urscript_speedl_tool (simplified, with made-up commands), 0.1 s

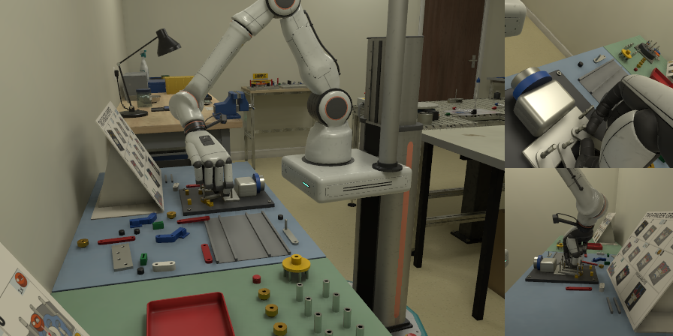R -105 423 1186, 3 100 -2, 51 -3 -86, 1, tips 25 50 155, 26 81 158, 9 64 89, -15 61 79, -31 59 72. Base. Camera 1264, -1 28 96, 100 2 0

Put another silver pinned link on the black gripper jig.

speedl(in_tool([0.000, 0.000, 0.000, 0.00, 0.00, 0.00]), a=5)
rq_move(255)
set_thumb([-0.005, -0.050, 0.020])
set_index([-0.005, 0.045, 0.020])
set_middle([0.000, 0.000, 0.000])
set_ring([0.000, 0.000, 0.000])
set_little([0.000, 0.000, 0.000])
set_base([0.000, 0.000, 0.00])
